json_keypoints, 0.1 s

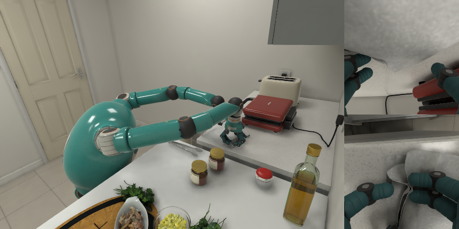R 674 -135 6, 0 1 -100, -70 72 1, 17, tips 0 -18 129, 12 16 130, -12 16 130. L 766 -53 29, 60 -13 -79, 36 92 12, 78, tips 0 48 146, 12 -47 147, -12 -47 147. Camera 304 -970 614, 6 90 -43, 99 -10 -7
{"right": {"points": [673.6, -136.6, 126.3, 686.3, -148.3, 6.1, 660.8, -122.0, 6.5], "thumb": [0.0, -17.7, 129.3], "index": [11.5, 16.1, 130.4], "middle": [-11.5, 16.0, 130.3]}, "left": {"points": [693.8, -37.4, 123.2, 783.8, -8.1, 34.7, 748.5, -98.5, 22.9], "thumb": [0.0, 48.0, 145.9], "index": [11.5, -47.1, 146.7], "middle": [-11.5, -46.5, 146.9]}}

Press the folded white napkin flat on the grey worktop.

{"right": {"points": [673.5, -137.6, 137.0, 689.5, -152.2, 16.8, 657.5, -119.9, 17.2], "thumb": [0.0, -21.6, 129.3], "index": [11.5, 20.5, 130.4], "middle": [-11.5, 20.4, 130.3]}, "left": {"points": [694.1, -37.3, 122.2, 784.2, -7.9, 34.0, 749.1, -97.7, 21.7], "thumb": [0.0, 47.9, 145.9], "index": [11.5, -45.1, 147.0], "middle": [-11.5, -46.9, 146.9]}}
